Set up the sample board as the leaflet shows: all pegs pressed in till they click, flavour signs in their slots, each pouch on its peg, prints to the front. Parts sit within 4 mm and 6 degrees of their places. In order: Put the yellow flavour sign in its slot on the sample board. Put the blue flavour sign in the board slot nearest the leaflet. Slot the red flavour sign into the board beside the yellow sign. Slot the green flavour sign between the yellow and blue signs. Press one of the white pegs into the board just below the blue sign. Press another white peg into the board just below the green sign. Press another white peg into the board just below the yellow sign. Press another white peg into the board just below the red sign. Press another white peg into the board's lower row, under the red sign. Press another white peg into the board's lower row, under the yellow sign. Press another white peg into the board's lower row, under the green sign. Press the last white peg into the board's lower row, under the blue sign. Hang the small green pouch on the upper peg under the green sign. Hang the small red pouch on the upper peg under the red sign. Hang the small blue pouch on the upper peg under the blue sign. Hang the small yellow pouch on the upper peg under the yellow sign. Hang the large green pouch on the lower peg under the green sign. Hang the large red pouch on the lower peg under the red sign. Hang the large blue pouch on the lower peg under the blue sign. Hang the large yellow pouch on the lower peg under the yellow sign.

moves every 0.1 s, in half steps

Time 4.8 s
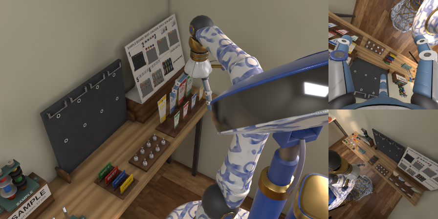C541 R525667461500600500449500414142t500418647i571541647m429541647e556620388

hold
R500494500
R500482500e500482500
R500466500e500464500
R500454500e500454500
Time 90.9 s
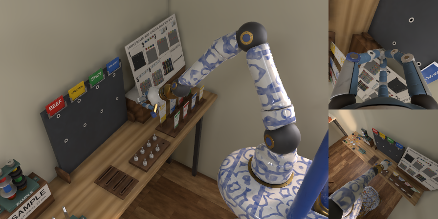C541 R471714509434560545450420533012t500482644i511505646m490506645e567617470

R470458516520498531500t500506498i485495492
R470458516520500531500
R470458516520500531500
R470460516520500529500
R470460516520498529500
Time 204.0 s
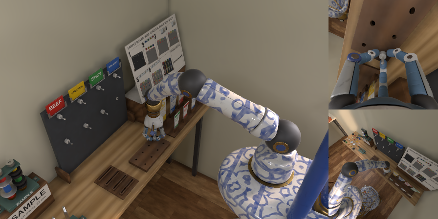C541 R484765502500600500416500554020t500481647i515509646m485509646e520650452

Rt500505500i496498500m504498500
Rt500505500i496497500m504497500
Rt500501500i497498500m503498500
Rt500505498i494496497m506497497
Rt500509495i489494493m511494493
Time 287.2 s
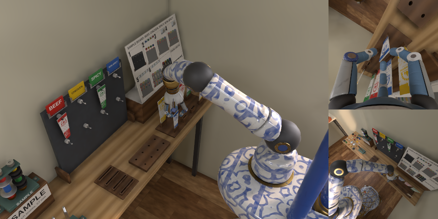C541 R510740519512599512414504551033t500475647i522513647m479512647e524638445

R498470499
R500484500
hold
hold
hold
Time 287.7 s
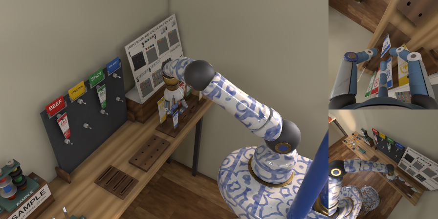C541 R510736520512599512414505551033t500475647i522513647m479512647e524636444

R503498497499504504500
R508494496498508508500
R513490493496514511500
R517488493493518515500
R520486490492522518500
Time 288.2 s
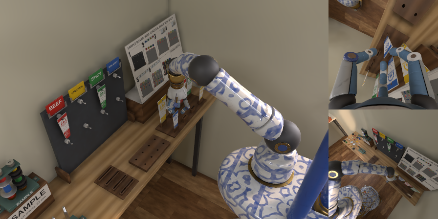C541 R513734518504600507420499560034t500475647i522513647m479512647e527632445

R523486488491526520500
R524488489490526520500
R522490490490526520500
R519494493490528520500
R516496495491528520500e533476521
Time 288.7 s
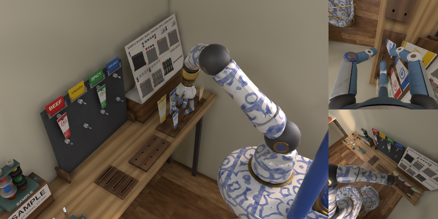C541 R518732515486599500439492579034t500475647i522513647m479512647e535624448

R516498495491526520500
R516500495491526522500t500499500m499500500
R514502494491526522500
R514502496491526520500t500498500i501501500m498501500
R516500497490528520500t500499500m499501500
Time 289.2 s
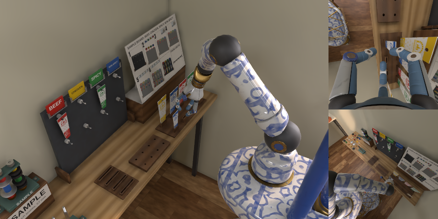C541 R521732514467595498462489592036t500474647i522513647m477513647e543620453

R516502495489526522500t500498500i502501500m498501500
R514504494491526522500t500499500m499501500
R514504494491526520500t500498500i502501500m498501500
R514504494491526520500
R512504495491526522500t500498500i502501500
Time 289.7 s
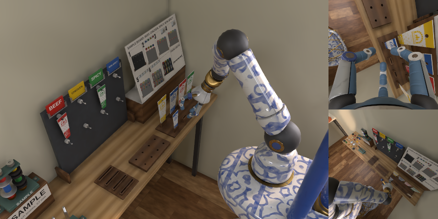C541 R524733513450586500487492599040t500472647i524514647m475514647e550617458

R512504495491528522500m499501500
R510506495491528520500t500498500i502501500m499501500
R508508494491526520500t500499500
R508508496491526520500t500498500m498501500
R508510496491526522500t500499500
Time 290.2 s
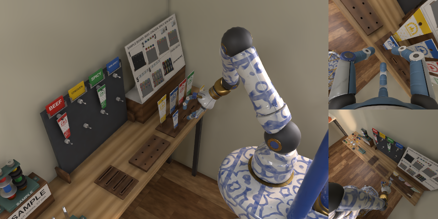C541 R526734512435576508513500599045t500469647i526515647m474515647e554618464

R508512496491526522500t500498500i502501500m498501500
R506514495491526520500
R503516497491528520500t500498500i502501500m498501500
R499518496491528522500
R499518497491526522500t500498500i502501500
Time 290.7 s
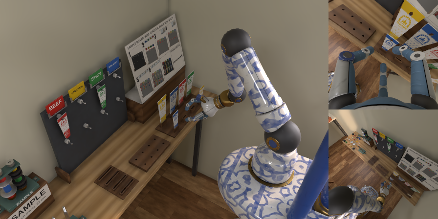C541 R527738511425563520536514592049t500467647i528516647m472516647e556623471

R499518497491526520500
R497520497491526520500t500498500m498501500
R496520499491526520500t500499500
R496522499491528520500t500498500i502501500
R496520499491528522500t500499500e491542529
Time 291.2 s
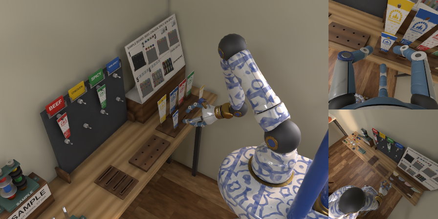C541 R526743511421551534553529579054t500465647i530517647m470517647e555632479

R494520498491526522500t500498500m498501500
R494520498491526520500
R494520498491526520500t500498500i502501500
R493524502495522517500
R490528505496514511500t500498500m498501500
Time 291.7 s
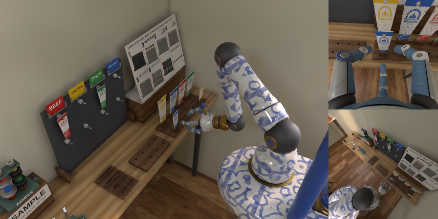C541 R524749512422540548562545564059t500462647i533519647m468518647e554643486

R487528507t500499500
R487524507499502502500
R494514505
hold
R500500500
hold
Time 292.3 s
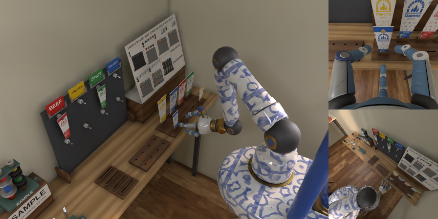C541 R522753513422539549563546563060t500462647i533519647m466519647e553649489

hold
R497500501
R492500504
R490500505
R492500506
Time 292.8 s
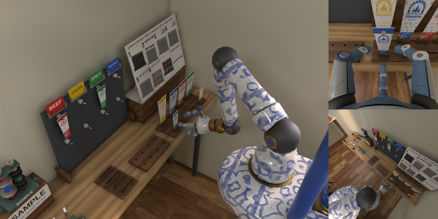C541 R520753514422539549563546563060t500462647i533519647m466519647e553649488

R492498506
R492498506
R492500506
R492500506
R492500506
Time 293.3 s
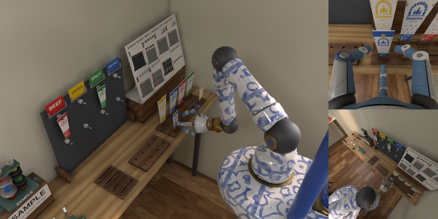C541 R518753515422539549563546563060t500462647i533519647m466519647e552648488

R492500506500502500500e490500493
R492500506
R490500505
R492500506
R492500506
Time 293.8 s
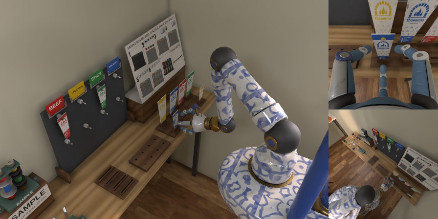C541 R516753517423539550563546562060t500462647i533519647m466519647e551648487

R492500506
R492500506
R492500506
R490500505
R490500505
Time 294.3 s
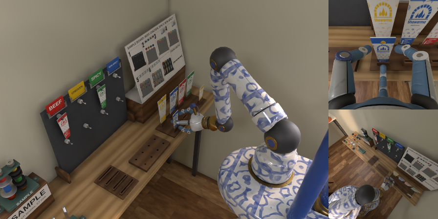C541 R514753518423539550563546562060t500462647i533519647m466519647e550648486

R492500506
R495500503
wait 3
Rt500502499i498499499m503499499
Rt500504499i495497499m506497499
Rt500501500i498499500m502499500
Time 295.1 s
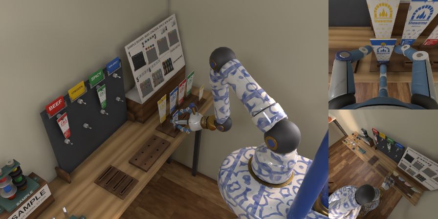C541 R513754519423539550563546562057t500463646i531518646m469518647e550648486

Rt500503500i496498499m504497499
Rt500501500i501500500m499500500
Rt500501500
Rt500504501i497498501m504498501
Rt500504500m504498500
Rt500505500
Ri499500500
Rt500504499i496498499m504498499
